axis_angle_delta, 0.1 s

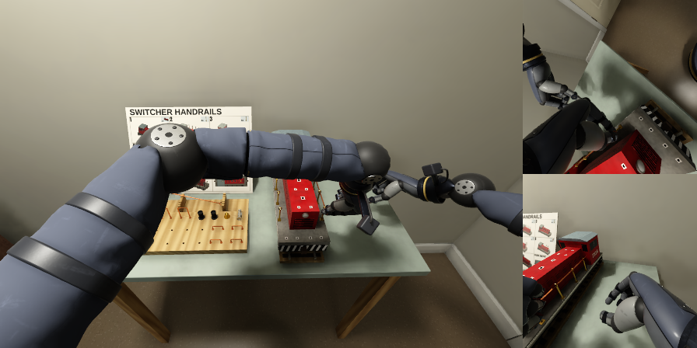R 565 -311 914, 4 64 -77, 100 0 6, 4, tips 15 32 125, 16 60 125, 6 43 74, -10 40 66, -21 39 59. L 496 -182 933, 37 49 -79, -9 87 49, 0, tips 15 -42 125, 17 -52 125, 7 -44 67, -10 -41 59, -21 -40 54. Base. Camera 134 -2 1376, 76 -2 -65, -2 -100 0

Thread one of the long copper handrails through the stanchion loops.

right position: 0.0 0.0 -0.1; thumb: 0.0 0.0 -0.1; index: 0.0 0.0 0.0; middle: 0.0 0.0 -0.1; ring: 0.0 0.0 0.0; little: 0.0 0.0 0.0
left position: 0.3 0.0 -0.1; thumb: 0.1 -0.7 -0.2; index: 0.1 0.4 -0.1; middle: 0.0 0.0 0.0; ring: 0.0 0.0 0.0; little: 0.1 0.0 -0.1
base: 0.0 0.0 0.0
